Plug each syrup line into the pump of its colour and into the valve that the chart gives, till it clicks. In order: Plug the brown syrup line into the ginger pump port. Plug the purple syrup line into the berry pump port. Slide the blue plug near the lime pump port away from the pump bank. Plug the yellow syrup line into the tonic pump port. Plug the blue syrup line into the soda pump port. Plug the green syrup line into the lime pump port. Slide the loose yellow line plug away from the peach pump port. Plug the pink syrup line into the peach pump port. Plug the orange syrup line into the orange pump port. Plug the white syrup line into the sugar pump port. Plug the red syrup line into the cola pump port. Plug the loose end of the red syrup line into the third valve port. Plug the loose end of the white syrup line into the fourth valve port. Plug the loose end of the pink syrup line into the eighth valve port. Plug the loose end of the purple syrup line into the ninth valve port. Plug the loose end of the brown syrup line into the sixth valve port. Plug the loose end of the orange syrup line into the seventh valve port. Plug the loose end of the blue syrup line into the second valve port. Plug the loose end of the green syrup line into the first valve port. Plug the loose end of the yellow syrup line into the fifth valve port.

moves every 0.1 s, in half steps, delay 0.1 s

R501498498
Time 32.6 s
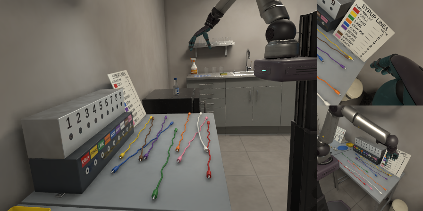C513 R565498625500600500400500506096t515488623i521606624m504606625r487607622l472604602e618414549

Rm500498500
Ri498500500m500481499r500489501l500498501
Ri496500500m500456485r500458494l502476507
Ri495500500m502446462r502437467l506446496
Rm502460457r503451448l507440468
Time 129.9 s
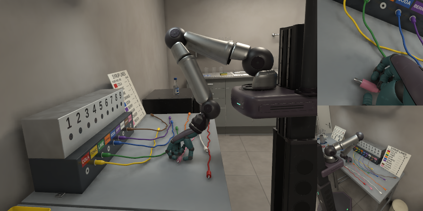C513 R512608463491596474406500534014t517527607i517568607m506543574r490540566l479539560e519488515

hold
Rt500504500
Ri500495500
Rt500501500
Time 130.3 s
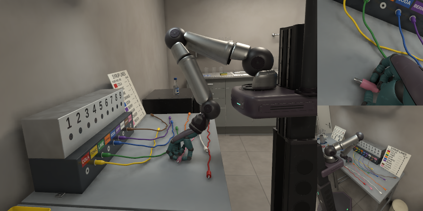C513 R512608463491596474406500534007t517531606i518563608m506543574r490540566l479539560e519488515

Rt500502500i500495500
Rt500503500i500499500
Rt501505497i501494497m500500499r500500499l500500499
Rt502511494i503488493m500500497r500500497l501500497
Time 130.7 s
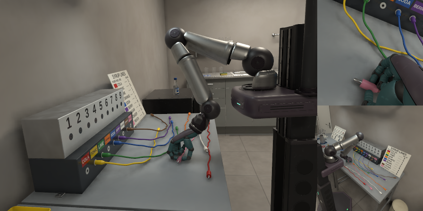C513 R512608463491596474406500534004t517533607i518560608m506543574r490540566l479539560e519488515

Rt502516490i504483489
R502494501m500500497r500500497l501500497
R502474501t502517491i503483490m500500497r500500497l501500497
R502452501m500500497r500500497
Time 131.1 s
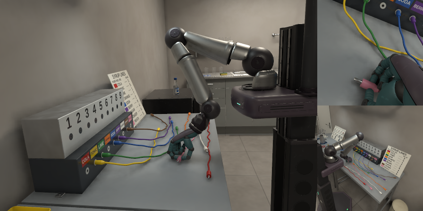C513 R512607463491596474406500534002t518534605i518559607m506543570r490540563l479539556e519488515

R503442499m500500497r500500497l500500498
R503444499m500500497r500500497l500500498
R502464501
R502482501m500500497r499501498l500501498
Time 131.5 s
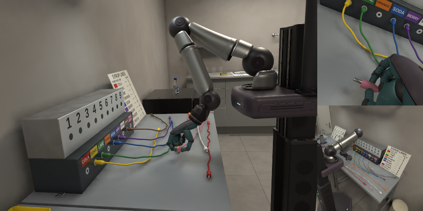C513 R512598463490596474406500534002t518535606i518559607m506543566r491540559l479539553e524477514

hold
hold
Rm500501499r500501499l500501499
R501498503
R495492518500508500500e510492514
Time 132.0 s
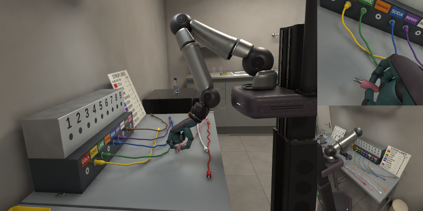C513 R512596463491596474406500534002t518535606i518559607m506544563r490541557l479541551e526474514

R487482537499518502500m500501499r500501499l500501500
R480474559496530502500
R474470574496536502500
R471468582496540502500
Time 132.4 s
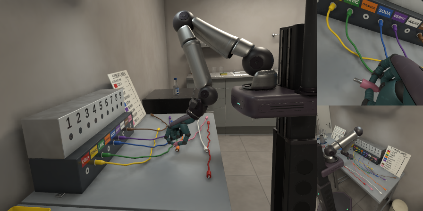C513 R509593471487596474411500545003t518535606i518559607m506545562r490542556l478542551e529471517

R470470584497542505500
R470472584497542505500
R469478585498542503500e539476521
R469482585498542503500
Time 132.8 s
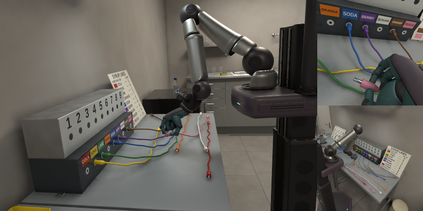C513 R503588486478595476426499567003t518535606i518559607m506545562r490542556l478542551e537464522

R469486585499542504500
R469488585498542506500
R468492587498542506500
R468494587498542506500
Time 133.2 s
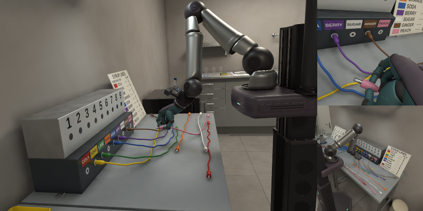C513 R496586502470594482446499584003t518535606i518558607m506545562r490542556l478542551e543461525

R468498587499542504500e508506517
R468500587499542504500
R468500587499542504500
R468500587498542506500
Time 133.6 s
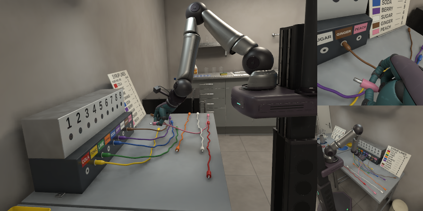C513 R490586518463592490470498595003t518535606i518559607m506545562r490542556l478542551e545461528

R469500585498542506500
R468502584498542506500
R465504585499542504500
R457514579499540504500e479538517
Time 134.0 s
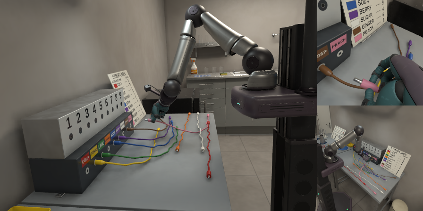C513 R483586534458591499497499600003t518535606i518559607m506545562r490542556l478542551e544464530

R446526570499534504500
R439538551501526503500
R437544533501516503500
R446542516502510501500
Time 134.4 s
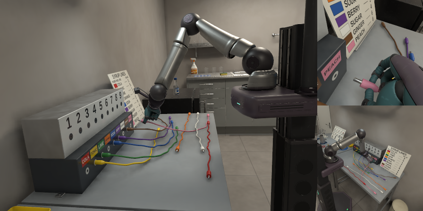C513 R473591547457590507517500599003t518535606i518559607m506545562r490542556l478542551e539472533

R457536510502506501500
R475522505
hold
hold
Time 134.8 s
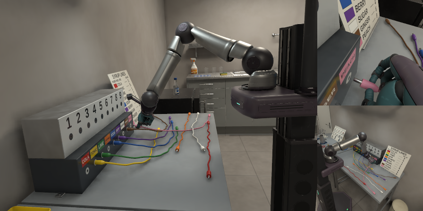C513 R465598549457590509520499598003t518535606i518559607m506545562r490542556l478542551e533481533

hold
hold
hold
R493500500
R486502503
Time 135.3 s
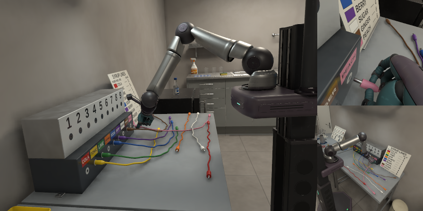C513 R465598549457590509520499598003t518535606i518559607m506545562r490542556l478542551e533481533

R484500502
R490498501
R493492500
R496490499t502516492i504483489r500501499
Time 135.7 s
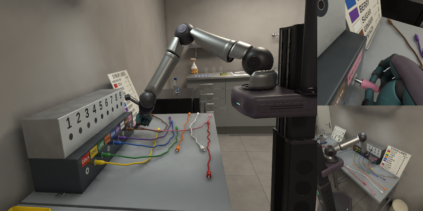C513 R463598549457590509520499598002t518535606i518559607m506545562r490542556l478542551e532482532

R496488499500504500500
R493488500
R493492500499504502500
R496494499
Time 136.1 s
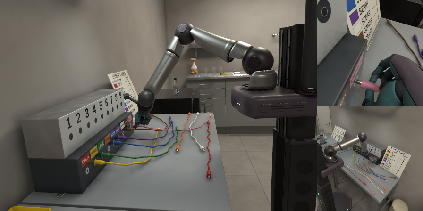C513 R462596549458590510522499598003t517535606i518559607m506545562r490543556l478542551e532482532

hold
hold
R493496500500506500500
R487494501499510502500
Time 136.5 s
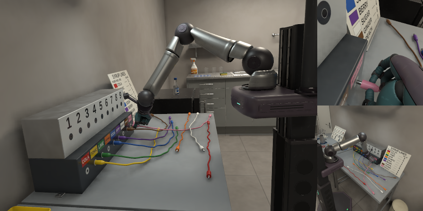C513 R462596549457590510523500597003t517535606i518559607m506545562r490543556l478542551e532482532

R483494501499514502500
R483494503501514503500
R479496503501512503500
R479496503502510504500
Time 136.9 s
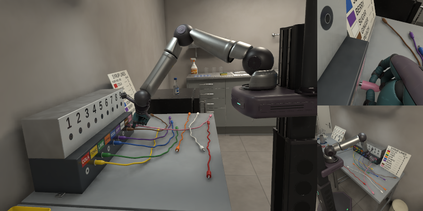C513 R460596549458590513531501595003t515535606i518559607m506545562r490543556l478542551e530484531

R478496504501508506500
R479496503501506506500
R483496503503504507500
R484496502503500507500t506516491i504483490
